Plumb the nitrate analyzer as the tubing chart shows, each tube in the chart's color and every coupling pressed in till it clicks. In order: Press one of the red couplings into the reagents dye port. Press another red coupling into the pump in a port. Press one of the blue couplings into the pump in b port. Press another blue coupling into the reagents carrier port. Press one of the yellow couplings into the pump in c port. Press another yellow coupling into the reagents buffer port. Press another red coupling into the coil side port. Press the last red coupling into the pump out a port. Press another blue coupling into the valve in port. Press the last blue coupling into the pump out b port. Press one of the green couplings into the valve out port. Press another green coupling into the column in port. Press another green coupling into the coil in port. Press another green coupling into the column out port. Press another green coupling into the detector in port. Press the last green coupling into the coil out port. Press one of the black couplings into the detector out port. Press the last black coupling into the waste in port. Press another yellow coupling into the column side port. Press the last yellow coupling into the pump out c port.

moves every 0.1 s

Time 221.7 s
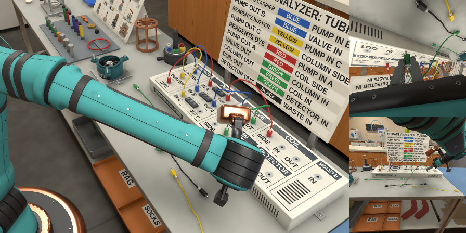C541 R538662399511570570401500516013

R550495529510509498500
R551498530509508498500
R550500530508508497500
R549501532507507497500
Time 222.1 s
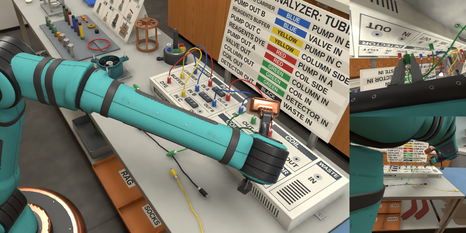C541 R557662410520562576403499526013

R549502532507507497500
R548503531507506497500
R545505528507504497500
R537508524505503497500
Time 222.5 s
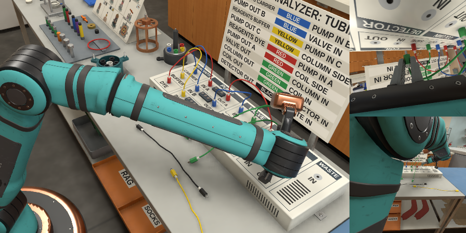C541 R574664421526555579405500531013

R529510518504502498500
R516511511
R506512504
R499507501
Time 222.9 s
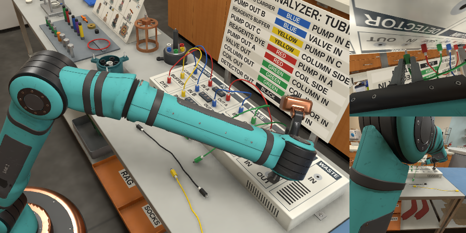C541 R580668424528552580406500533013

hold
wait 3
R499498500
hold
R498498501
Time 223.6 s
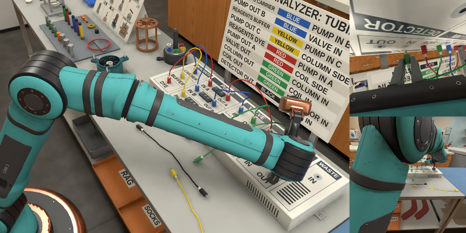C541 R580669424528553580406500533013

R498498501
hold
hold
R498499499
R497500498
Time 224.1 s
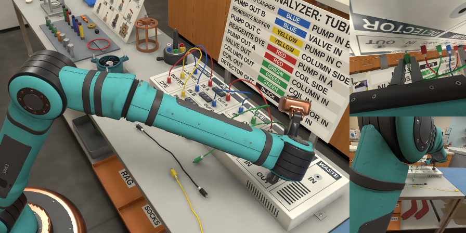C541 R580669424528553580406500533013

R496501498
R497501499
hold
hold
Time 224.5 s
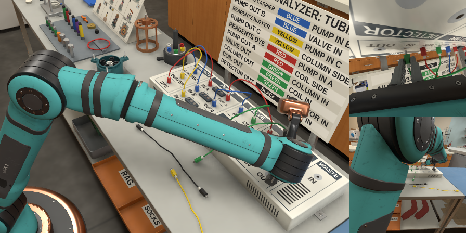C541 R579670424528553580406500533013

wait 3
R499499501
R499500501
R499501501
R499501500
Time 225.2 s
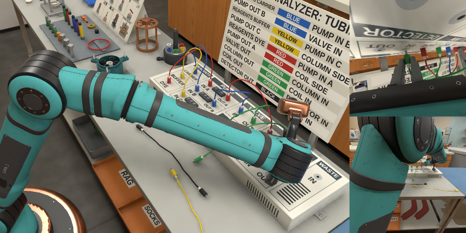C541 R579670424528553580406500533013

R498502500
R498503499
R498503500
R499504500
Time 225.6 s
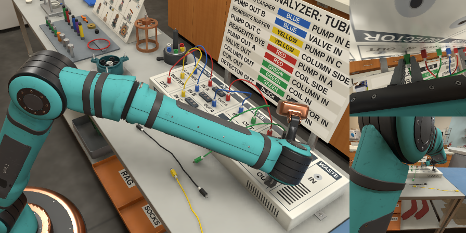C541 R579672424528552581406500533013

R499504500500500500500
R499505500
R499505500
R499506500
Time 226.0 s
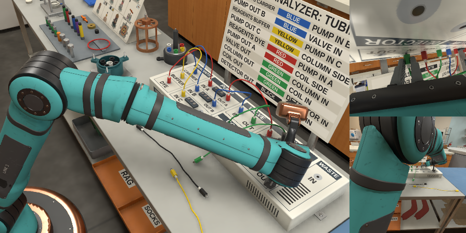C541 R579673424528551581406500533013

R499507500
R499507499
hold
hold
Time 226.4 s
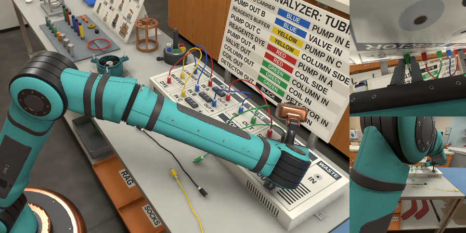C541 R579674424528551581406501533013

hold
R499504500
R499502500
R499501500
R499500499
R499499499
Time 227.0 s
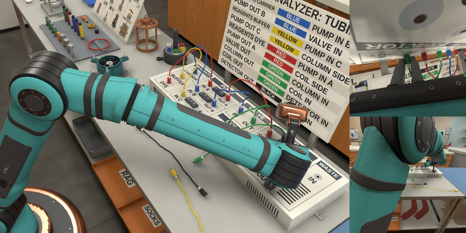C541 R579674424528551581405500533013

hold
hold
R499499499499500500514
R498499499499500500506
hold
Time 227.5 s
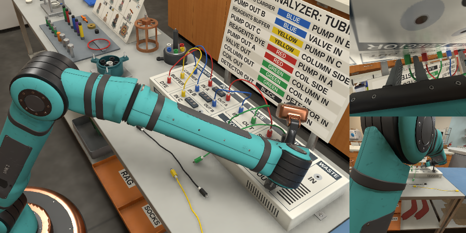C541 R579674424528552581405500533019

hold
hold
R499499500
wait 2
R499496497
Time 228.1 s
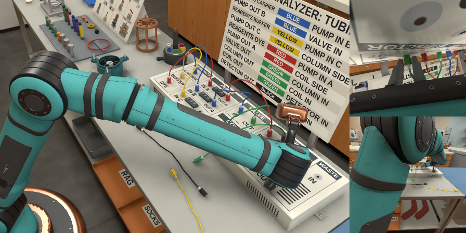C541 R579674424528552580405500533019

R498492492
R495487485
R490484480500501500506
R480482477498503501500
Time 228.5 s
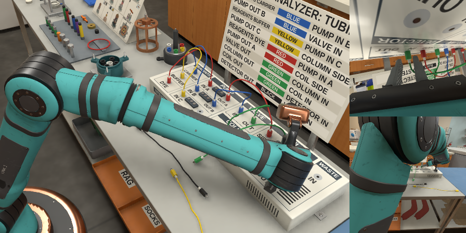C541 R577670418528552580406500533025

R471482476496505502500
R465482475492508503500
R463484475489511504500
R464486476488513505500
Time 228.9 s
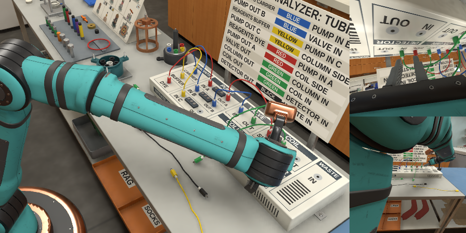C541 R565664409534561571410500543025

R465490478488514506500
R467494481489514507500
R468497484489515507500
R468499488490515507500
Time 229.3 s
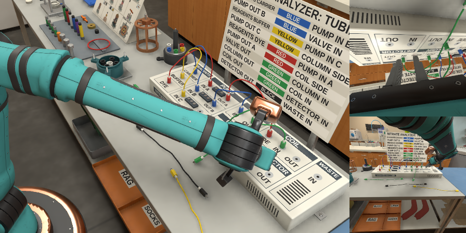C541 R553663402540573555419500559025

R467500491490515507500
R466502494491515507500
R466502495491516507500
R467503498492516508500
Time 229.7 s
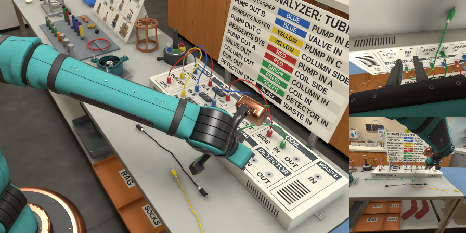C541 R541664400542582538433500574025

R468503501493516508500
R469504505493516508500
R470504507494516508500
R472504511494516508500
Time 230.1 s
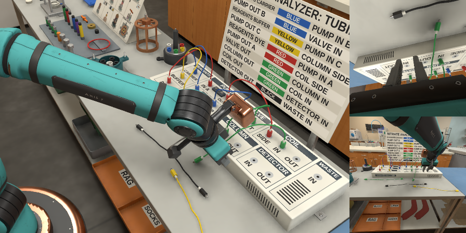C541 R530665402540589523449500586025

R475504512495517508500
R478504516496517508500
R481505519497517508500
R483508522498517508500
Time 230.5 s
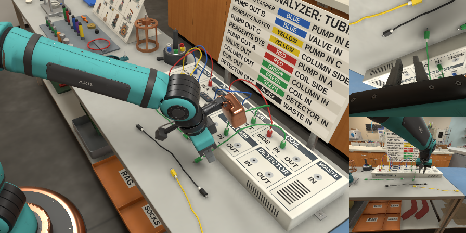C541 R523668408534593511469500595025

R483511523498517508500
R484514523498517507500
R485515523498517507500
R488514522499515506500
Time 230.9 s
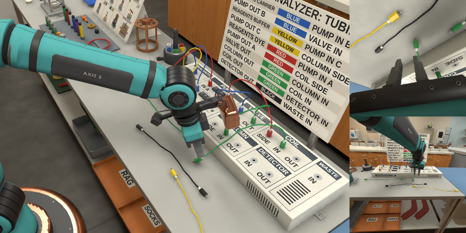C541 R518673417527596502490501600025

R491511519500512505500
R494508514500509503500
R496505510500506502500
R498502506
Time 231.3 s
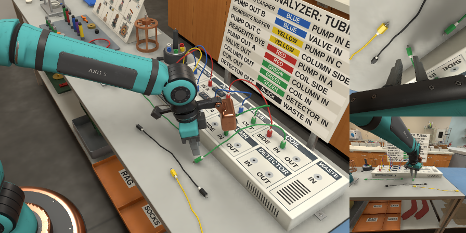C541 R516677422523597499501501600025

hold
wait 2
R499500501
R500502501500500501500
R501505501500499501500
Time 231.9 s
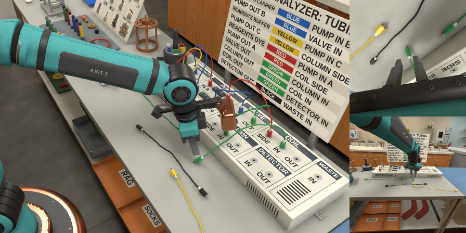C541 R516677422522597499501501600025

R501507501500499502500
R502511501500499502500
R502513502500499502500
R502515501
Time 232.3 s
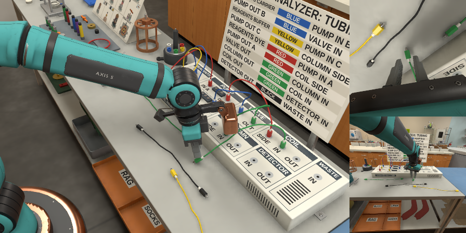C541 R517681423520598499500501600025

R502515501500499501500
R501513500
R501511500
R500507500
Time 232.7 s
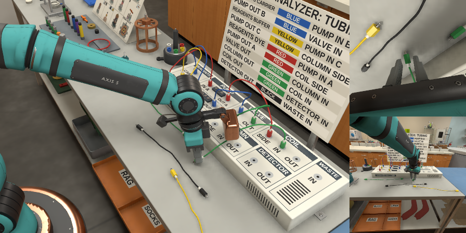C541 R518687423519598499499501600025

R499505500
hold
hold
hold
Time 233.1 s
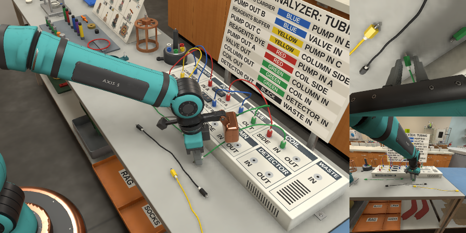C541 R518688423519598499499501600025

R499498500500500500474
hold
hold
R499498499
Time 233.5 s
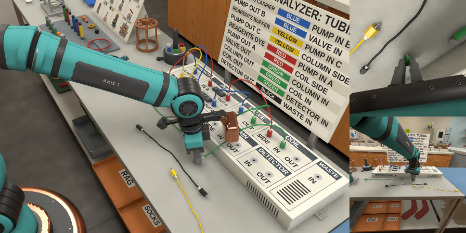C541 R518688423518598500499501600012

hold
R499498500
hold
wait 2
R499495499500500499500
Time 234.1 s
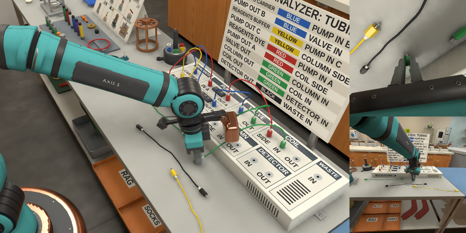C541 R518688423518598499499501600012

R498491498500501498500
R498484496500502497500
R498479494500503496500
R500472492500504494500
